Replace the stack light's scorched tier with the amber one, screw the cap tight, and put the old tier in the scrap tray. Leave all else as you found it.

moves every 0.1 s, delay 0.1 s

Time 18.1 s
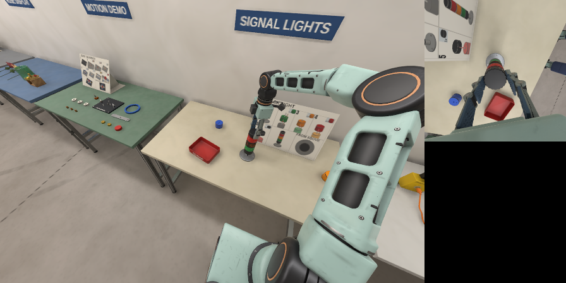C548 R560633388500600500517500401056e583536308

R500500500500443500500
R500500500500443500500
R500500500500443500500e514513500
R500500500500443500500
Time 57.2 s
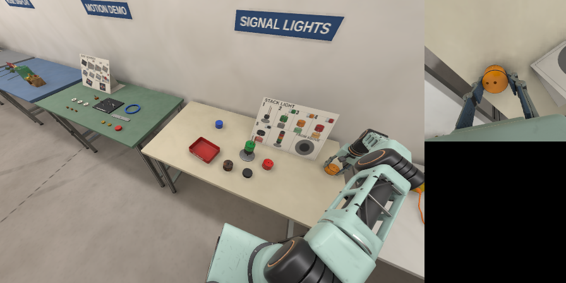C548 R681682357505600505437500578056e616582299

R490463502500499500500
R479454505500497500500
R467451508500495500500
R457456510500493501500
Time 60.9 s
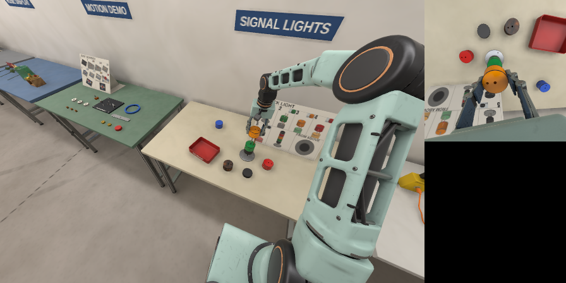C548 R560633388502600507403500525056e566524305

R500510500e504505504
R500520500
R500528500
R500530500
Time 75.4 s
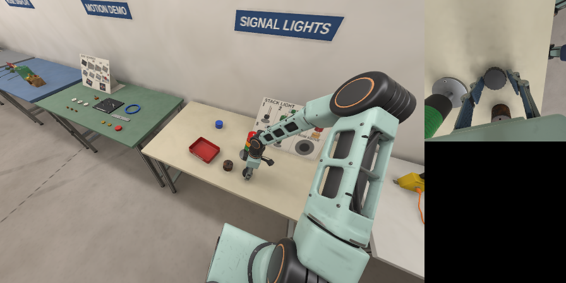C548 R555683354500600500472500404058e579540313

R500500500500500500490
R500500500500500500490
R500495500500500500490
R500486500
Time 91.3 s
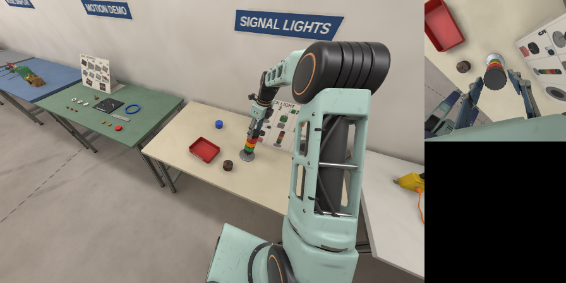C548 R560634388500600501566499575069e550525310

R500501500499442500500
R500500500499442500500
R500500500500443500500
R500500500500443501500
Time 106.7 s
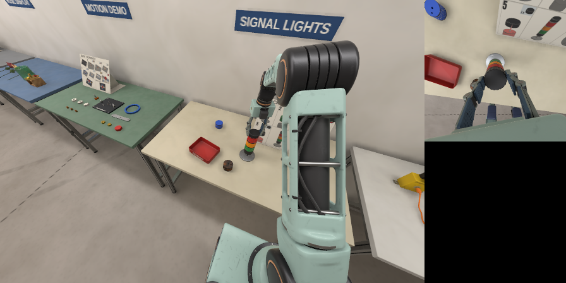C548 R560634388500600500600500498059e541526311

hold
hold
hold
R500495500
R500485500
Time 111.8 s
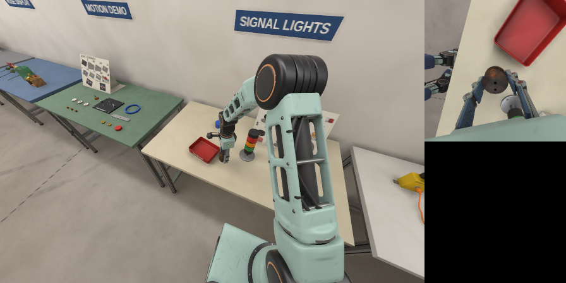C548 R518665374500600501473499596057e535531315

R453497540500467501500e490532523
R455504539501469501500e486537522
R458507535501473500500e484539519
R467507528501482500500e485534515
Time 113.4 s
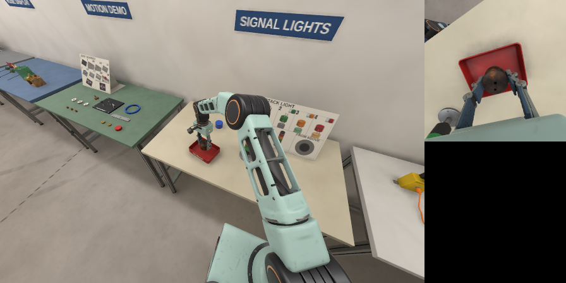C548 R491671397500600500423500564057e524558329

R500525499
R500515499
R500506499
hold
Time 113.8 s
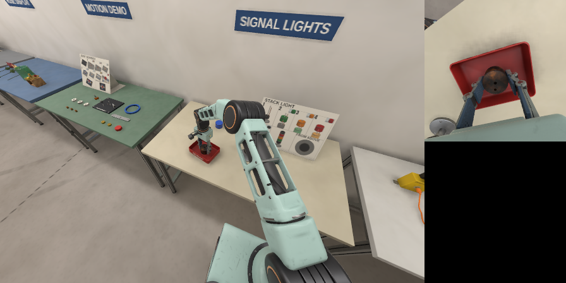C548 R491681397500600501423500564057e523563331

hold
R500503500500500500515
hold
hold
hold
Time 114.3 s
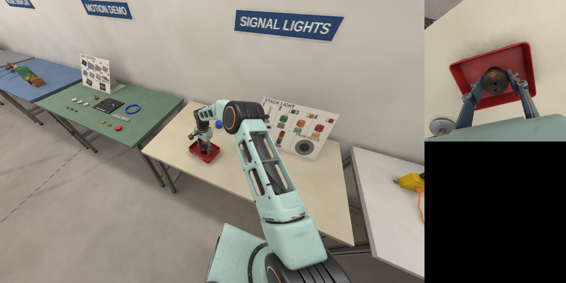C548 R491682397501600501423500564065e523564331

hold
hold
R500494500
R500485500
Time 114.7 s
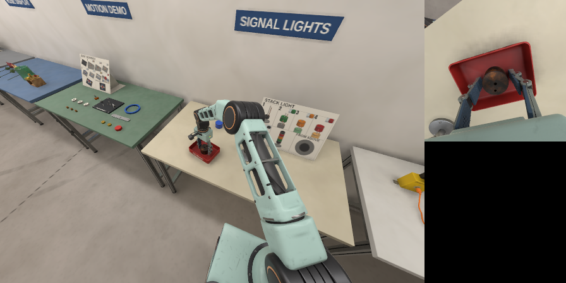C548 R491682397500600501423500564072e523564331

R500473499
R500462498
R502453495
R505449488
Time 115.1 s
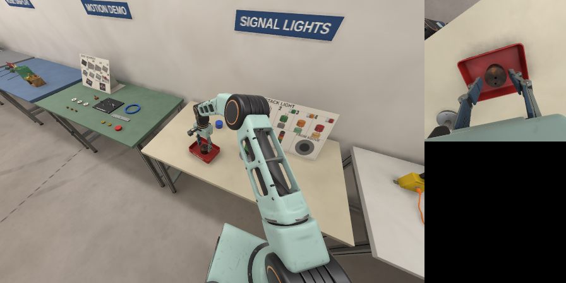C548 R491671396500600501423499564072e524556328

R506454485499500500500
R505466486
R503481491
R501492496
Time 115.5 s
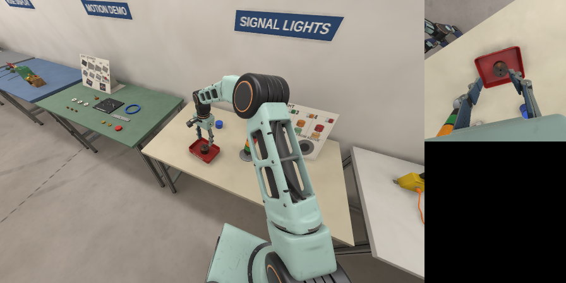C548 R493652391500600501423499564072e527541321

hold
hold
hold
hold
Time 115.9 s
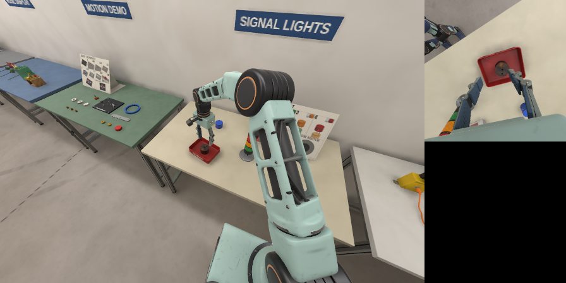C548 R493650390500600501423500564072e528539320

hold
hold
hold
hold
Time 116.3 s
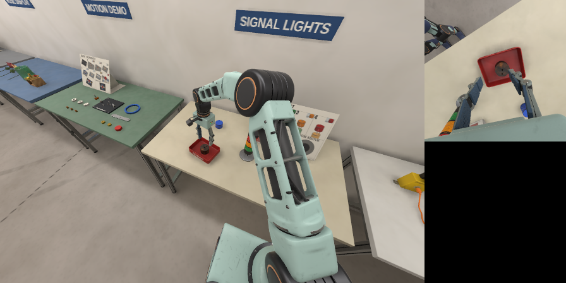C548 R493650390500600500423500564072e528539320

hold
hold
hold
hold
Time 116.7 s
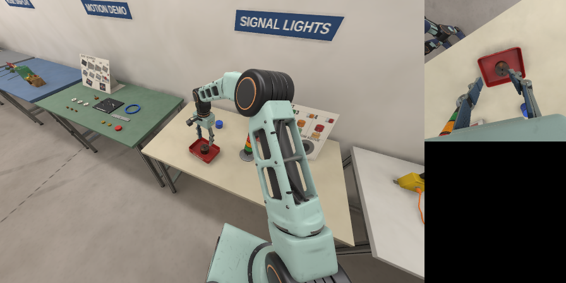C548 R493650390500600500423500564072e528539320

done
